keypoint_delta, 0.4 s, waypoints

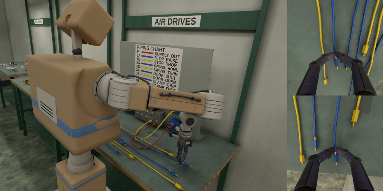R 225 586 765, 0 100 0, 64 0 77, 1, tips 0 -8 147, 0 9 148. L -191 586 1162, 0 100 0, -65 1 -76, 1, tips 0 9 147, 0 -8 147. Base. Camera 631, 2 31 95, 100 -6 0

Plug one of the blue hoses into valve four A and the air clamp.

R440466448506501506493500504t500531480i500459470 L448471440501501510502500494t500471482i500540471 B500500500
